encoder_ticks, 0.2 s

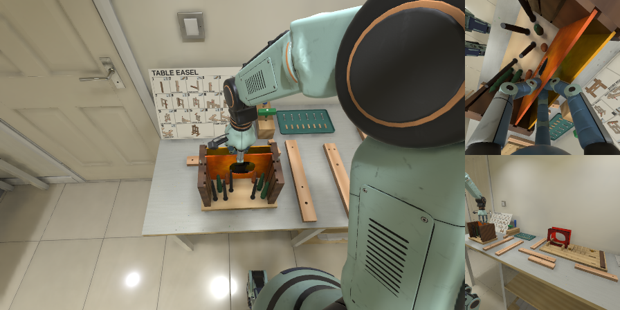R joints -27 22 110 -1 44 22, 398 210 190, -3 2 -100, 100 9 -3, 0, tips 0 -10 146, 5 4 145, -5 4 146. Torso joints 302. Base. Camera 40 213 742, 54 3 -84, 5 -100 0
1745,2295,3297,2031,2551,2301,0,0,-10,146,5,4,145,-5,4,146,302,0,0,2048

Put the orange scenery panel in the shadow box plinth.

1745,2297,3299,2031,2547,2301,10,0,7,136,-13,-8,131,14,-8,131,302,0,0,2048
